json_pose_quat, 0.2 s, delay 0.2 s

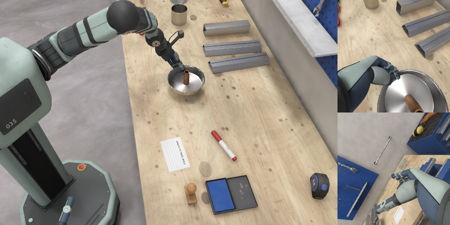R 569 -119 340, -4 99 15, 93 9 -35, 81, tips 13 -10 103, 18 89 104, 3 90 105, -11 90 102. L 342 579 63, 74 3 -68, 55 -61 57, 0, tips 12 -38 103, 18 -46 105, 2 -49 105, -10 -47 102. Camera 807 -194 928, -35 50 -79, 82 57 0
{"right": {"position": [0.569, -0.119, 0.340], "rotation": [0.632, -0.530, -0.380, -0.419], "gripper": 0.081, "thumb": [0.013, -0.010, 0.103], "index": [0.018, 0.089, 0.104], "middle": [0.003, 0.090, 0.105], "ring": [-0.011, 0.090, 0.102]}, "left": {"position": [0.342, 0.579, 0.063], "rotation": [0.167, 0.818, 0.411, 0.366], "gripper": 0.000, "thumb": [0.012, -0.038, 0.103], "index": [0.018, -0.046, 0.105], "middle": [0.002, -0.049, 0.105], "ring": [-0.010, -0.047, 0.102]}}

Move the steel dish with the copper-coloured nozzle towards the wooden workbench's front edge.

{"right": {"position": [0.568, -0.119, 0.340], "rotation": [0.632, -0.530, -0.380, -0.420]}, "left": {"position": [0.266, 0.564, 0.053], "rotation": [0.169, 0.814, 0.418, 0.367], "thumb": [0.021, -0.073, 0.078], "index": [0.016, -0.022, 0.091], "middle": [0.004, -0.037, 0.099], "ring": [-0.010, -0.044, 0.101]}}
